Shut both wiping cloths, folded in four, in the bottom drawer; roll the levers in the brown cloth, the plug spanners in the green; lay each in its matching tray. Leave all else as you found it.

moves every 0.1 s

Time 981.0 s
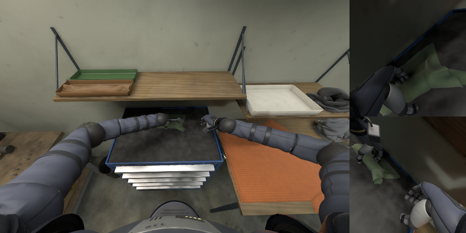C548 R541647360495599515471485594038t515521624i521573626m504573625r488573621l473575609e612579282 L479665378500600502499502400066t515494624i521413625m504413625r488413622l473412610e418587307 E500549

hold
hold
hold
hold
Lt500497500i500506500m500505500r500505500l500502500
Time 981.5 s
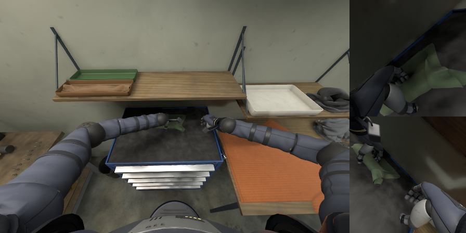C548 R541647360495599515471485594038t515521624i521573626m504573625r488573621l473575609e612579282 L479665377500600502499502400065t515493625i521414625m504413625r488413622l473412610e418587307 E500549

Ll500502500
L500500499i500505500m500505500r500505500l499501499
Lt500496500i500505500m500505500r500505500l499498499
L500500500i500505500m500505500r500505500l499497498
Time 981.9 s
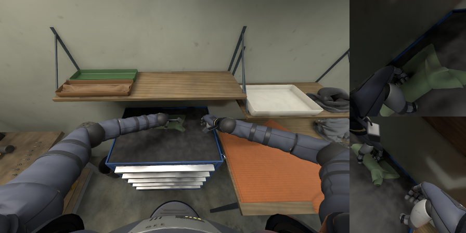C548 R541647360495599515471485594038t515521624i521573626m504573625r488573621l473575609e612579282 L479665377500600502499502400056t515491625i521421625m504419625r488419622l473418611e418587307 E500549

Lt500496500i500505500m500505500r500505500l499496498
Lt500496500i500505500m500505500r500505500l499492498
Lt500496500i500505500m500505500r500505500
Lt500496500i500505500m500505500r500505500
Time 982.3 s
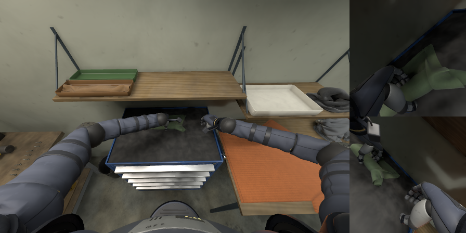C548 R541647360495599515471485594038t515521624i521573626m504573625r488573621l473575609e612579282 L479665377500600502499502400049t515488625i521425625m504423625r488424622l473412610e418587307 E500549

Lt500495500i500505500m500505500r500505500
Lt500499500i500505500m500505500r500506500
Li500506500m500505500r500506500
Li500506500m500506500r500506500
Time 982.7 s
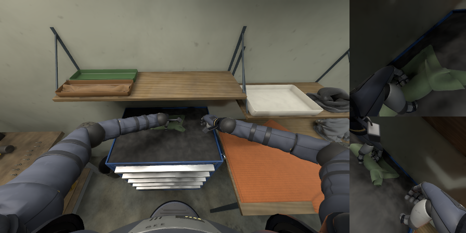C548 R541647360495599515471485594038t515521624i521573626m504573625r488573621l473575609e612579282 L479665377500600503499503400046t515490625i521429626m504429626r488431622l472410609e418587307 E500549

Lt500499500i500507500m500506500r500506499
Li500508499m500506499r500506499
Lt500499499i500508499m500506499r500506499
Lt500499499i500508499m500506499r500505500
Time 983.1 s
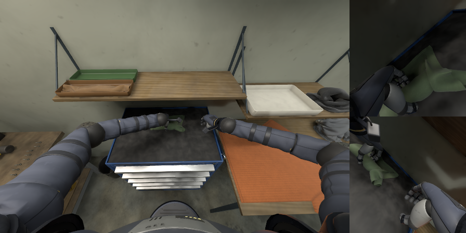C548 R541647360495599515471485594038t515521624i521573626m504573625r488573621l473575609e612579282 L479665377500600503499503400043t515493624i521435626m504435625r488437622l472410609e418587307 E500549

Lt500499500m500505500r500505500
Li500507499m500505500r500505500
Li500507500m500505500r500506500
Lt500496500i500507499m500506499r500506500
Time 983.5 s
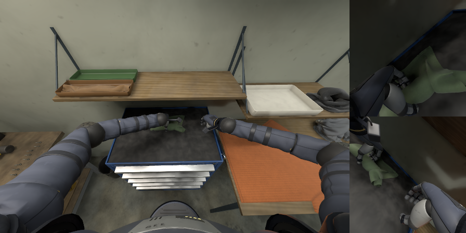C548 R541647360495599515471485594038t515521624i521573626m504573625r488573621l473575609e612579282 L479665377500600503499503400042t515496624i521439627m504439626r488442622l472410609e418587307 E500549

Lt500497500i500508499m500506499r500506499
Li500504499m500507499r500507499
Lr500507499
Lt499496500m500507499r500507499
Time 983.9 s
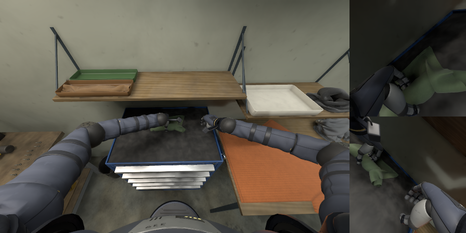C548 R541647360495599515471485594038t515521624i521573626m504573625r488573621l473575609e612579282 L479665377500600503499503400042t517499624i522441626m503443626r487446623l472410609e418587307 E500549

Lt499493501i499505499m501502499r500503499
Lt498489500i499507498m501503498r501504498
Lt499481500i499510497m501504498r501505498
Lt499472499i499514495m500506497r501505498
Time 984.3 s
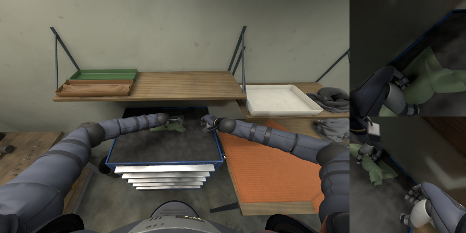C548 R541647360495599515471485594038t515521624i521573626m504573625r488573621l473575609e612579282 L479665377500600503499503400041t517498624i521442626m504443626r487446623l472410609e418587307 E500549

Lt500467497i499517493m500508496r501506497l501501500
hold
hold
Ll500501500
Lr501505498l500502501
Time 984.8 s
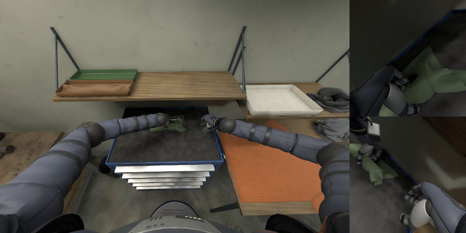C548 R541647360495599515471485594038t515521624i521573626m504573625r488573621l473575609e612579282 L479665377500600503499503400040t517498624i521442626m504444626r487446623l472412609e418587307 E500549

hold
hold
Ll501499500
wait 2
L499499500t500465496i499519493m501509496r500506497
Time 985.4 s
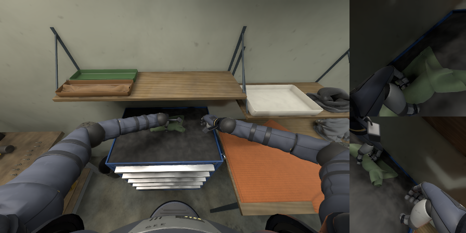C548 R541647360495599515471485594038t515521624i521573626m504573625r488573621l473575609e612579282 L479665377500600503499503400040t517497624i521442626m504444626r488446623l473412610e418587307 E500549

L499497500t500462495i499520492
L500494500t500466496i498519493
L500491499t499475498i497514494m500507497r501505498l500498499
L500489498t498480499i498512496m500505498r501504498
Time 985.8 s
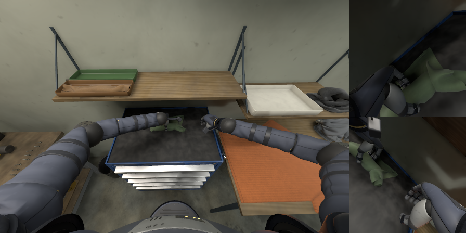C548 R541647360495599515471485594038t515521624i521573626m504573625r488573621l473575609e612579282 L479662377500600502499502400039t518497624i520442626m504444626r487446623l472413610e416586307 E500549

L501489497m500506498
L500489497
L500489497t498476499i498514495m501507497
L500491498t499472498i498516494m501508496
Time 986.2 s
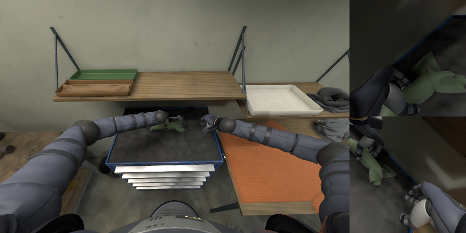C548 R541647360495599515471485594038t515521624i521573626m504573625r488573621l473575609e612579282 L479658376500600503499503400039t518497624i521442627m504444626r487446622l472414610e414584307 E500549

L500494498t499469497i498518493m501509496r501505498
Lt499466496i499519493
Lt499463495i499521492m500510495l500497499
Lt500461494i499521491r501506497
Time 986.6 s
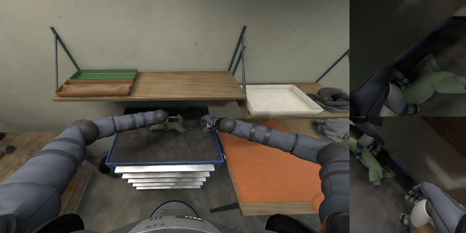C548 R541647360495599515471485594038t515521624i521573626m504573625r488573621l473575609e612579282 L479657375500600503499503400039t518497624i522442627m504444626r488446623l472414610e414584307 E500549

Lm501511495
Li498522491
Lt499460494m501512495r500505498
Li500523491r500504498
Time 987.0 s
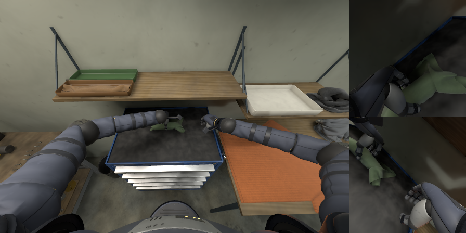C548 R541647360495599515471485594038t515521624i521573626m504573625r488573621l473575609e612579282 L479657375500600503499503400039t519498624i524443627m504445626r487446622l472414610e414584307 E500549

hold
Lt499459493r501505498
Lt499458493i499524490m501513494
Li499524490
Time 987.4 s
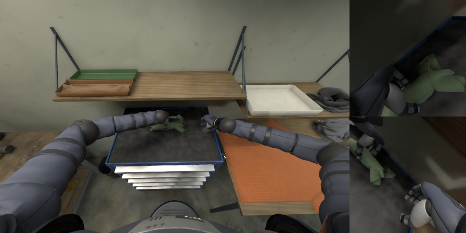C548 R541647360495599515471485594038t515521624i521573626m504573625r488573621l473575609e612579282 L479657375500600503499503400038t519497624i519442627m502445627r488447622l472414610e414584307 E500549

Li500525490m502513494
hold
hold
hold
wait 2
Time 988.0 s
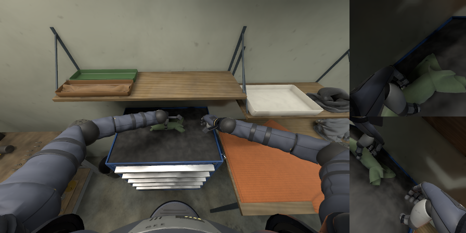C548 R541647360495599515471485594038t515521624i521573626m504573625r488573621l473575609e612579282 L479657375500600503499503400039t519497624i520442627m504445627r488446622l472413610e414584307 E500549

Lm501514494
hold
Li499525490
hold
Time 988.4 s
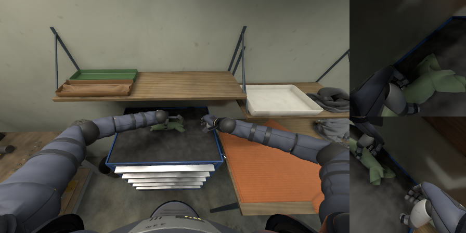C548 R541647360495599515471485594038t515521624i521573626m504573625r488573621l473575609e612579282 L479657375500600503499503400039t519497624i521442627m503445627r488446622l472413610e414584307 E500549

Lt499457492
hold
hold
Li498526489
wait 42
L499495495501500500500
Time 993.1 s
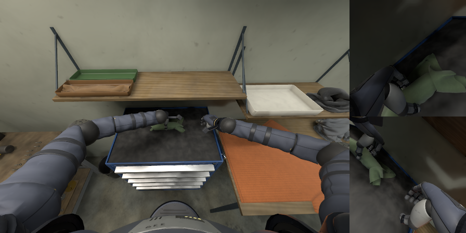C548 R541647360495599515471485594038t515521624i521573626m504573625r488573621l473575609e612579282 L479657375500600503499503400039t519497624i521442628m503445628r488446622l472412610e414584307 E500549

L498490490502500500500
L497486485502500500500
L496483481503500500500e483493496
L496479478504500500500e482492496
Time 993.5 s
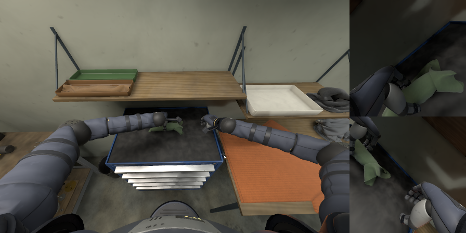C548 R541647360495599515471485594038t515521624i521573626m504573625r488573621l473575609e612579282 L478651368500600507499507400039t519497624i521442628m503445627r488446622l472412610e408583306 E500549

L496477477504501500500e481492495
L496476477504501500500e481493494
L495476477504501500500e482493494
L496476477504501500500e484493494
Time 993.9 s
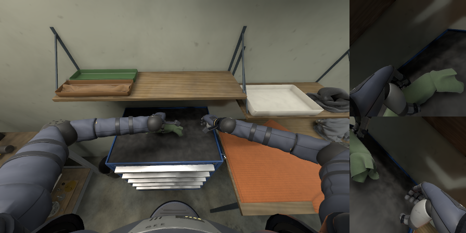C548 R541647360495599515471485594038t515521624i521573626m504573625r488573621l473575609e612579282 L476641359500599514498514401039t519497624i521442628m503445627r488446622l472412610e400579303 E500549

L496477477504501500500e486494494
L497477477504501500500e488494495
L498477477504501500500e489493496
L498478479504501500500t499456492m502515493
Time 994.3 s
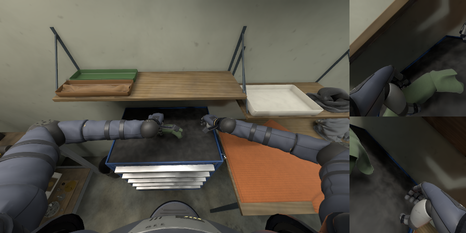C548 R541647360495599515471485594038t515521624i521573626m504573625r488573621l473575609e612579282 L475631349501598521496521402039t519497624i521442628m503445627r488446622l472412610e394577301 E500549

L497479482504501500500
L498483486503501500500
L499488490502500500500
L499494495501500500500
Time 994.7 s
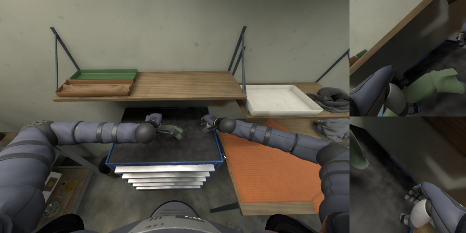C548 R541647360495599515471485594038t515521624i521573626m504573625r488573621l473575609e612579282 L474625344501597525496525403039t519498624i521443627m507445628r488446622l472412610e391575300 E500549

L500497498
hold
hold
hold
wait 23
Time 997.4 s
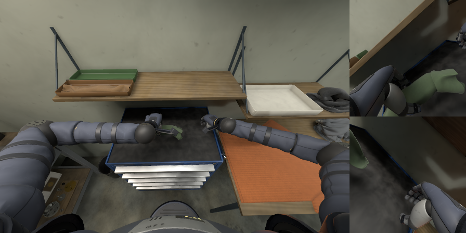C548 R541647360495599515471485594038t515521624i521573626m504573625r488573621l473575609e612579282 L474624344501597525495525403039t519498624i521443627m507445628r488446622l472412610e391575300 E500549

L500492498
L499483496501500500500
L498475495e496487502
L498470494501501500500e496485502
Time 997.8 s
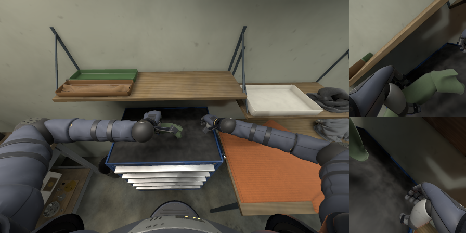C548 R541647360495599515471485594038t515521624i521573626m504573625r488573621l473575609e612579282 L473617343501597526495526404039t519498624i521443627m507445628r488446622l472412610e390573300 E500549

L497465494502501500500e495482502
L496462495502501500500e494481501
L497460497502501500500e494481501
L497459498502501500500e497478502
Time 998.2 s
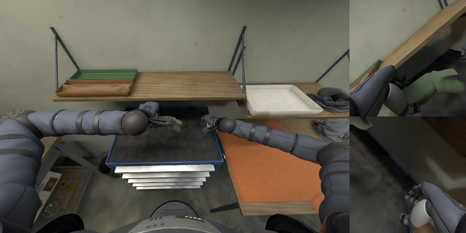C548 R541647360495599515471485594038t515521624i521573626m504573625r488573621l473575609e612579282 L472600341502596529494529405039t519498624i521443627m507445628r488446622l472412610e388565301 E500549

L496460499502501500500
L496460499502501500500
L495460500
L495461501501500500500
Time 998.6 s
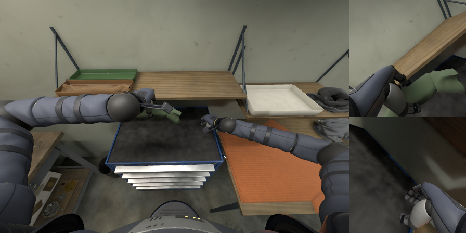C548 R541647360495599515471485594038t515521624i521573626m504573625r488573621l473575609e612579282 L470585341502595531493531405039t519498624i521443627m507445628r488446622l472412610e386556301 E500549

L494462504501500500500e495477498
L492463507501500500500
L490463510501500500500
L489465513501500500500
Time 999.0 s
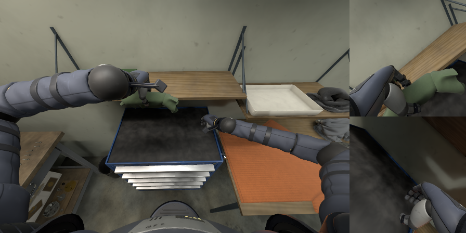C548 R541647360495599515471485594038t515521624i521573626m504573625r488573621l473575609e612579282 L466567345502594533493533406039t519498624i521443627m507445628r488446622l472412610e384547299 E500549

L484468516501499500500
L480472519
L478476522500499500500
L477481524500498500500
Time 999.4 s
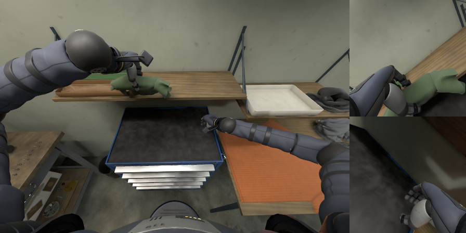C548 R541647360495599515471485594038t515521624i521573626m504573625r488573621l473575609e612579282 L458556354502594533494533406039t519498624i521443627m507445628r488446622l472412610e380543296 E500549

L475485526500498500500e492494491
L473488527500498500500
L471491527500498500500
L470494527499498500500
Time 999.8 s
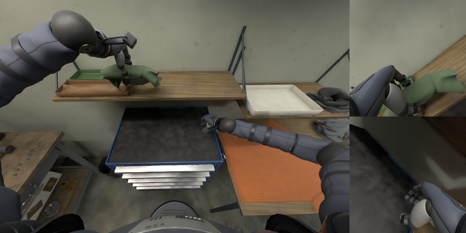C548 R541647360495599515471485594038t515521624i521573626m504573625r488573621l473575609e612579282 L446552365501595532497532405039t519498624i521443627m507445628r488446622l472412610e377542292 E500549

L469498524
L469500522499499500500
L468500520498499500500
L467499519498499500500
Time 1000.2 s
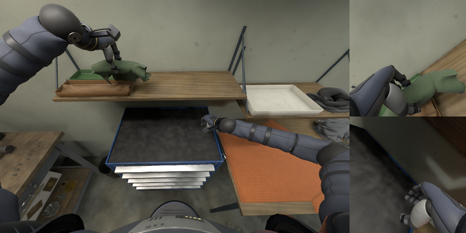C548 R541647360495599515471485594038t515521624i521573626m504573625r488573621l473575609e612579282 L432552375500596529498529404039t519498624i521443627m507445628r488446622l472412610e374544289 E500549

L466499518
L465500518499499500500
L464501518498499500500e497498496
L464501518498499500500e497499496
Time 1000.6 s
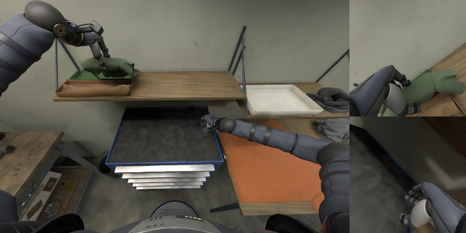C548 R541647360495599515471485594038t515521624i521573626m504573625r488573621l473575609e612579282 L417553383500596527499527404039t519498624i521443627m507445628r488446622l472412610e373544287 E500549

L467501515499499500500e497499496
L472502511499499500500
L477501508499500500500
L483500505499500500500
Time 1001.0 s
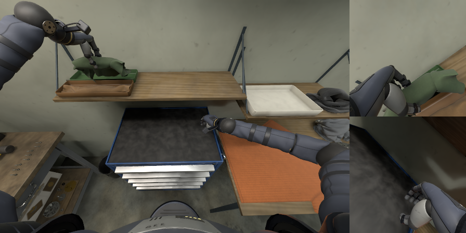C548 R541648360495599515471485594038t515521624i521573626m504573625r488573621l473575609e612580282 L405554388500597525500525403039t519498624i521443627m507445628r488446622l472412610e372545286 E500549

L491500502
hold
L500499500
hold
hold
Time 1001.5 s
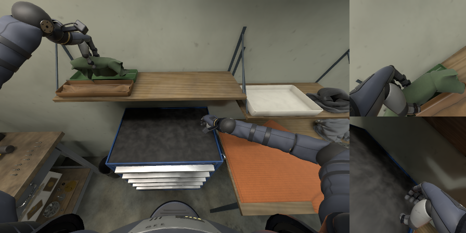C548 R541648360495599515471485594038t515521624i521573626m504573625r488573621l473575609e612580282 L403554389500597525500525403039t519498624i521443627m507445628r488446622l472412610e372545286 E500549

hold
hold
hold
L501498498
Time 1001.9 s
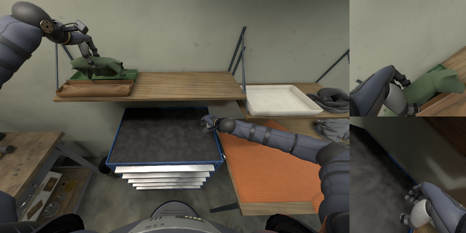C548 R541648360495599515471485594038t515521624i521573626m504573625r488573621l473575609e612580282 L403554389500597525500525403039t519498624i521443627m507445628r488446622l472412610e372545286 E500549

hold
hold
hold
hold
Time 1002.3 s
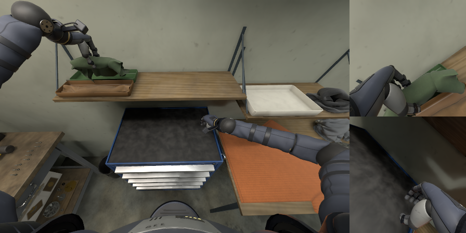C548 R541648360495599515471485594038t515521624i521573626m504573625r488573621l473575609e612580282 L404554388500597525500525403039t519498624i521443627m507445628r488446622l472412610e372545286 E500549

hold
E508496
E532482
E562465
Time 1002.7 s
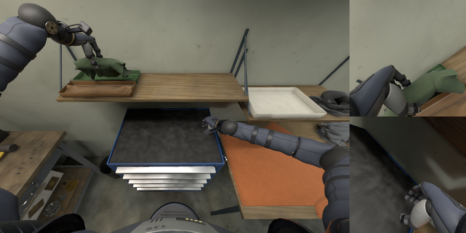C547 R546648358496599515474485595038t515521624i521573626m504573625r488573621l473575609e614580277 L410554391501597525496525403039t519498624i521443627m507445628r488446622l472412610e374545290 E502547

E586453
E589451
E570462
hold
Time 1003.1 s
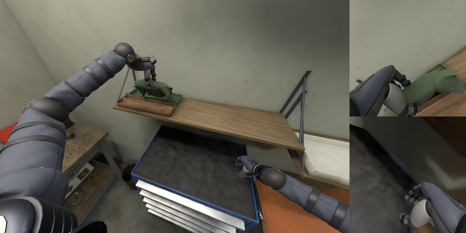C536 R587652329501599515509485598038t515521624i521573626m504573625r488573621l473575609e622584230 L470559408509597523463525410039t519498624i521443627m507445628r488446622l472412610e401549325 E522536

hold
hold
hold
hold
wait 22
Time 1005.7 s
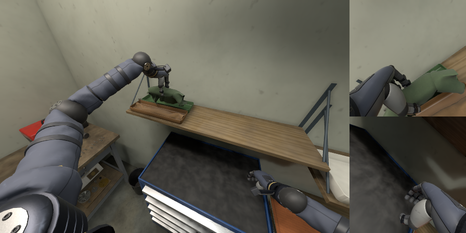C534 R593653323502599515515485598038t515521624i521573626m504573625r488573621l473575609e622585222 L481559409511597522458525413039t519498624i521443627m507445628r488446622l472412610e408550330 E526534

hold
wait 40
L500498503500499500500
L500497508
L500496512500498500500
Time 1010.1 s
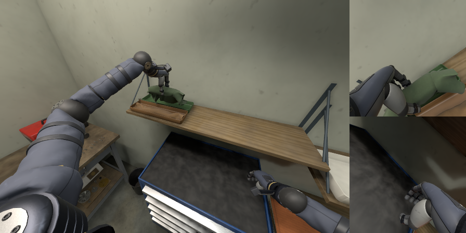C534 R593653323502599515515485598038t515521624i521573626m504573625r488573621l473575609e622585222 L481559411510597522459525412039t519498624i521443627m507445628r488446622l472412610e409550331 E526534

L499497515500497500500
L499500517500497500500
L500503516500497500500
L500510512500497500500
